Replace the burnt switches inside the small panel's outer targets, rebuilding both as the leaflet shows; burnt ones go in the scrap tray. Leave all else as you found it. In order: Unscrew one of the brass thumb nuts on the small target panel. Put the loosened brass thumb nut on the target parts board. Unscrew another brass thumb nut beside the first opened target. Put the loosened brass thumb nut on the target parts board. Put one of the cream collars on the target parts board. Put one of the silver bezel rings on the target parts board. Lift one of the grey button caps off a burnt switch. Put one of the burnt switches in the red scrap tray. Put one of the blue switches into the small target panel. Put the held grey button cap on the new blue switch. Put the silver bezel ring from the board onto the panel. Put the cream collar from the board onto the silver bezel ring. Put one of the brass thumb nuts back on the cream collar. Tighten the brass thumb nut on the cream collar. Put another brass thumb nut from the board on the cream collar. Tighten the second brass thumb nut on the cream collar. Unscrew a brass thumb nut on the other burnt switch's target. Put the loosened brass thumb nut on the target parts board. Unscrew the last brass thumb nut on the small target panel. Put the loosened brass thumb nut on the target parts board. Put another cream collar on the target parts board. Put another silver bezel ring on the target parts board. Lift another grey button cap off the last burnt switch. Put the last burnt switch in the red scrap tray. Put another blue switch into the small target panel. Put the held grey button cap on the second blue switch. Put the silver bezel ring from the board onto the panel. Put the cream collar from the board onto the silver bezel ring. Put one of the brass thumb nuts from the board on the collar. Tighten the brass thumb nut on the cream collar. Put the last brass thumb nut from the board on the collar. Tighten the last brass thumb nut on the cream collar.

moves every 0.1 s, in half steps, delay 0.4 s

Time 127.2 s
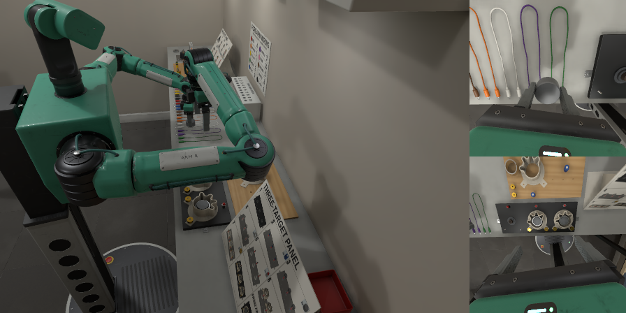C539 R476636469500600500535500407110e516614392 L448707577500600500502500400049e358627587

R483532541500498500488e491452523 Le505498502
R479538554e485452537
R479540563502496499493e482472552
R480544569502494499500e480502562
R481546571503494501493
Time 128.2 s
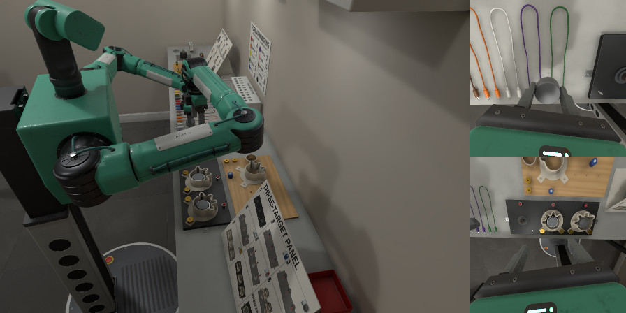C539 R469653492500600499540500408082e511604408 L448707577500600500501500400049e358627587

R479560558502494499493
R479564554502494499500
R478568550
R482572539503496501500
R488574529503496501500
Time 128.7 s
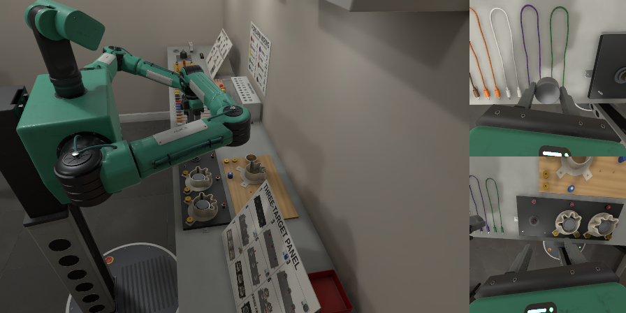C539 R463667510500600499545499410060e503612425 L448707577500600500501500400049e358627587

R496566518502496499500
R500558509
R500546504
R501532502
R500516500500498500500
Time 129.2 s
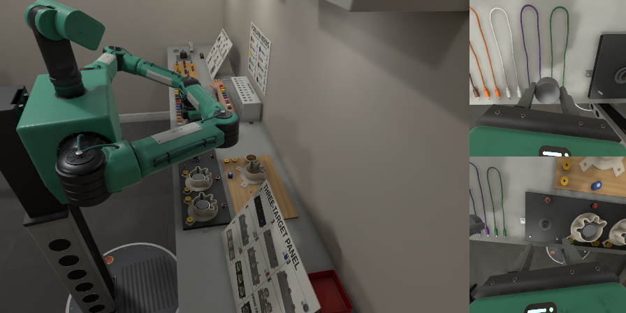C539 R459687522500600499548500412060e495622435 L448707577500600500501500400049e358627587

hold
hold
hold
hold
hold
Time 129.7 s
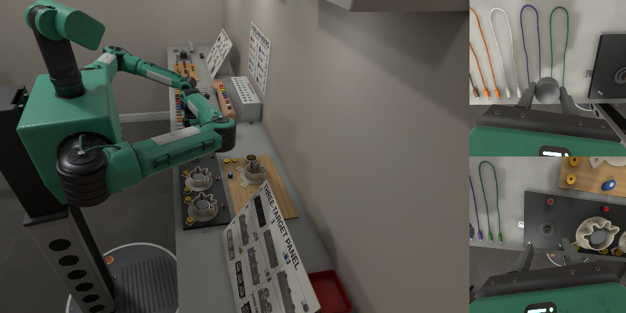C539 R459696523500600499549499413060e493628437 L448707577500600500501500400049e358627587

R499496494
hold
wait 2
R499508498500500500495
R499522498500500500487
R499534498
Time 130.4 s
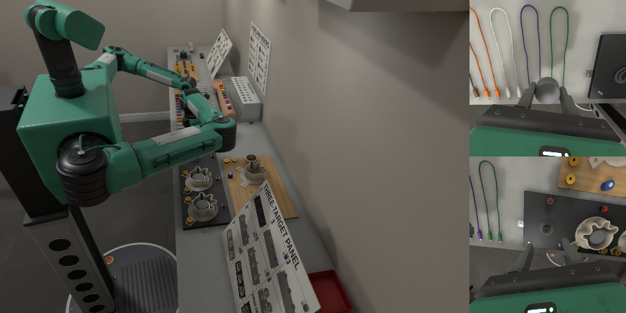C539 R459696523500600499550500413060e493628437 L448707577500600500501500400049e358627587

R498540496502500499493
R498544496
R498546496
R499540498
R499530498
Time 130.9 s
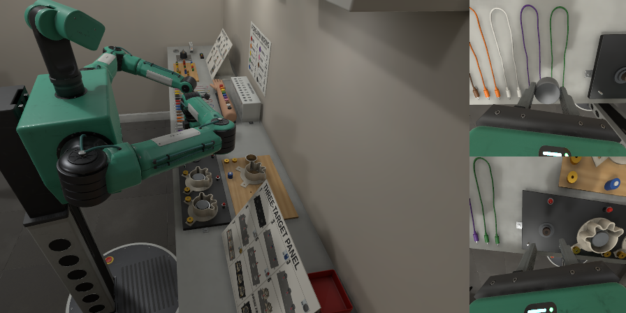C539 R459701523500600499549499413040e493630437 L448707577500600500501500400049e358627587

R499514498
R498504496
hold
hold
R499508498500500500503
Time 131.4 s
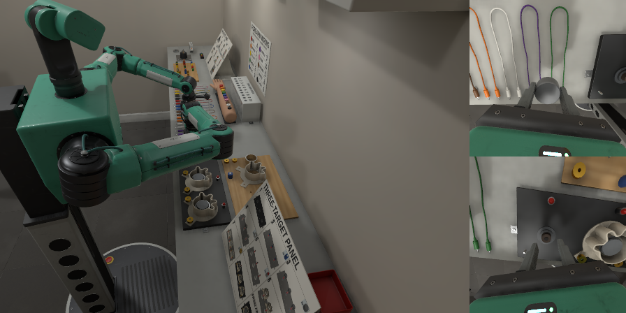C539 R459712523500600500549500413040e491636437 L448707577500600500501500400049e358627587

R500520500500500500496
R500530500
R500534500
R500534500
R499528498
R498516496
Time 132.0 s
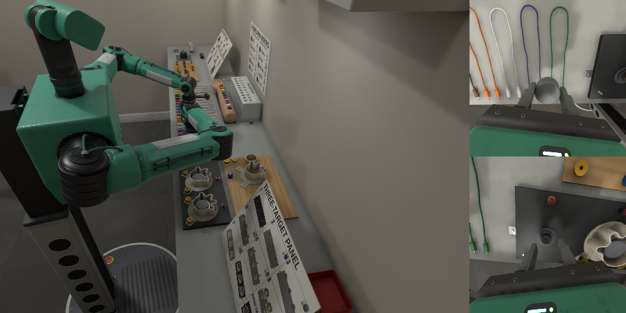C539 R459714523500600500549500413037e490638438 L448707577500600500501500400049e358627587

hold
hold
R499500498500500500464
hold
hold
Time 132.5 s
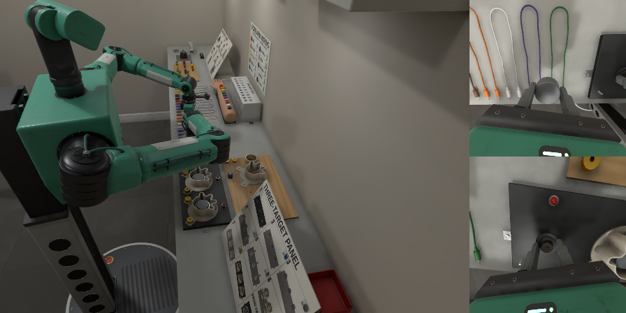C539 R459722523500600500549500413036e489642438 L448707577500600500501500400049e358627587

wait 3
R498496496
R499492498
hold
R499494498
hold
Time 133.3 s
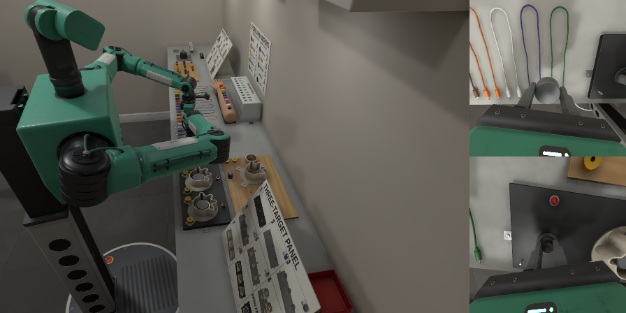C539 R459722524500600500549500413022e488642438 L448707577500600500501500400049e359627587

hold
R498488496
R496476497
R498466496
R498460496
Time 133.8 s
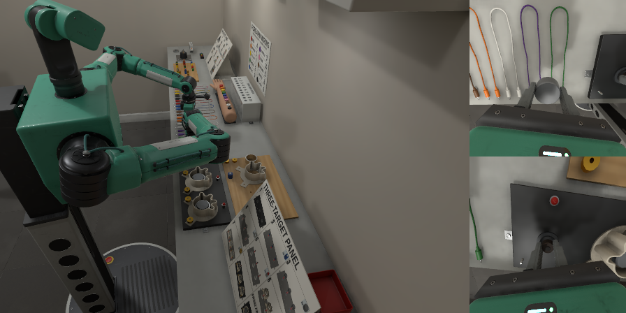C539 R459721524500600500549500413022e488641439 L448707577500600500501500400049e358627587

R499458498
R497460499
R497464499
R499472498
R499484498
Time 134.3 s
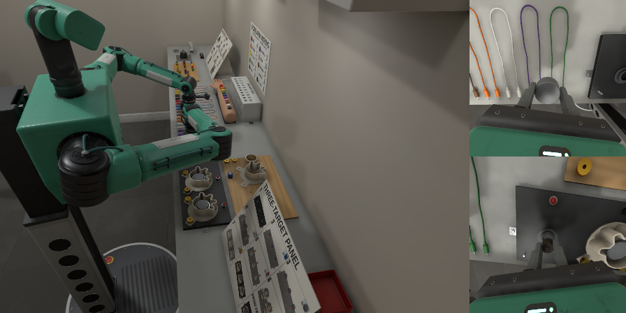C539 R459714524500600500550500413022e490638438 L448707577500600500501500400049e358627587

hold
hold
hold
R501482497
R502464499500502500500
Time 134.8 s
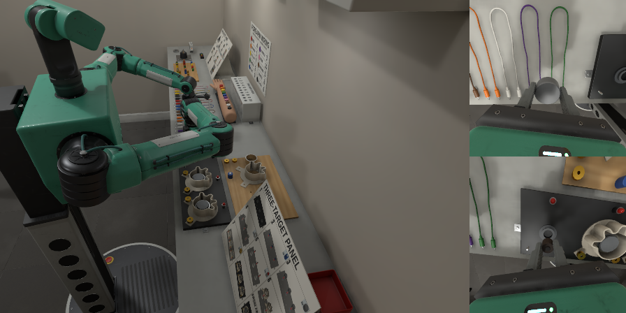C539 R459707524500600500549500413022e491634438 L448707577500600500501500400049e358627587

R504448498501504502500
R506438495501508502500
R527430482500516500500
R551430469500524500500
R574444457500532500500
R589462454500534500500
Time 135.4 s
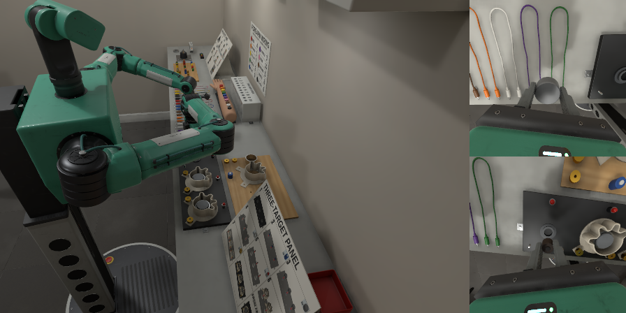C539 R459701524500600500548500412022e492630438 L448707577500600500501500400049e358627587

R591478455500536500500
R588488457500538500500
R586492457499538498500
R583494457499536498500
R581496456500536500500
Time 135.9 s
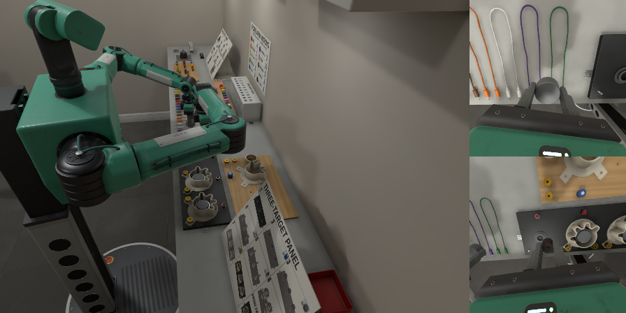C539 R475686516500600501527501404022e501622427 L448707576500600500501500400049e358627587

R574496457500536500500
R575494459500538500500
R576492460500538500500
R576492460500536500500
R575494461500536500500
